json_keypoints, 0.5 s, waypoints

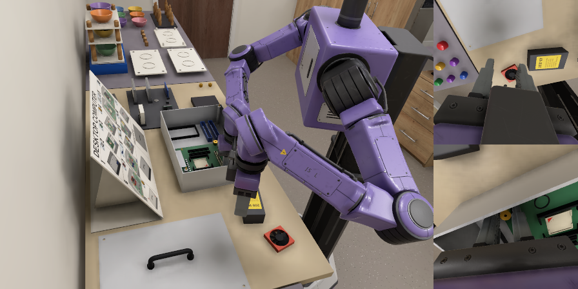R 315 155 32, 0 0 -100, 98 20 0, 23. L 280 420 170, 0 0 -100, -7 -100 0, 40. Base. Camera 328 928 740, 4 -78 -62, -99 -11 8
{"right": {"points": [315.0, 155.8, 151.9, 293.8, 151.0, 31.9, 336.4, 159.8, 31.9]}, "left": {"points": [279.6, 420.0, 290.2, 277.7, 390.0, 170.2, 281.8, 449.6, 170.1]}, "base": [0.0, 0.0, 0.000]}

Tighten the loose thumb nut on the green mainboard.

{"right": {"points": [314.6, 155.3, 152.0, 304.7, 152.7, 32.0, 324.7, 157.2, 32.0]}, "left": {"points": [279.4, 420.5, 290.2, 277.5, 390.3, 170.3, 281.7, 450.0, 170.1]}, "base": [0.5, 0.0, 0.000]}
